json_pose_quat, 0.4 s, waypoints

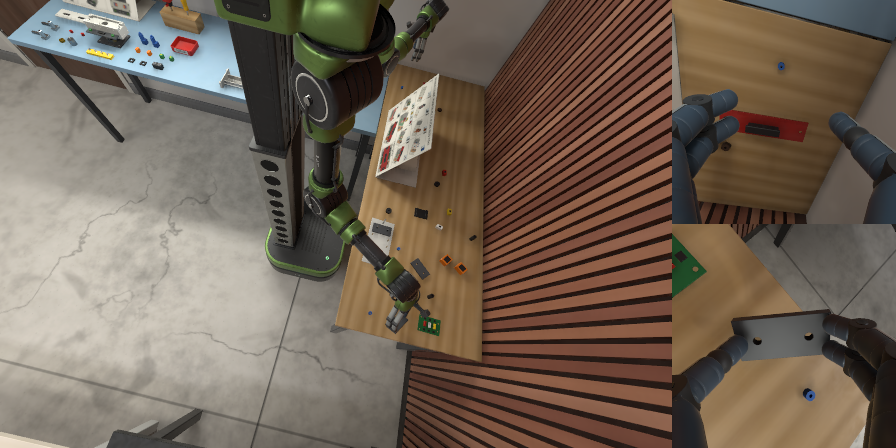R 436 -483 71, 10 -52 -85, -60 -71 36, 59, tips 0 -38 145, 12 38 147, -12 38 147. L 322 736 207, 0 0 -100, -11 99 0, 72, tips 0 45 145, 12 -44 147, -12 -44 147. Base. Camera 133 -630 1069, 1 41 -91, 97 21 11
{"right": {"position": [0.436, -0.483, 0.071], "rotation": [0.239, 0.917, -0.292, 0.132], "gripper": 0.059, "thumb": [0.000, -0.038, 0.145], "index": [0.012, 0.038, 0.147], "middle": [-0.012, 0.038, 0.147]}, "left": {"position": [0.322, 0.736, 0.207], "rotation": [0.001, 0.056, -0.998, -0.002], "gripper": 0.072, "thumb": [0.000, 0.045, 0.145], "index": [0.012, -0.044, 0.147], "middle": [-0.012, -0.044, 0.147]}, "base": [0.000, 0.000, 0.000]}

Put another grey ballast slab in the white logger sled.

{"right": {"position": [0.454, -0.450, 0.097], "rotation": [0.335, 0.920, 0.023, 0.200], "gripper": 0.044, "thumb": [0.000, -0.019, 0.142], "index": [0.012, 0.023, 0.145], "middle": [-0.012, 0.023, 0.145]}, "left": {"gripper": 0.071, "index": [0.012, -0.044, 0.146]}}
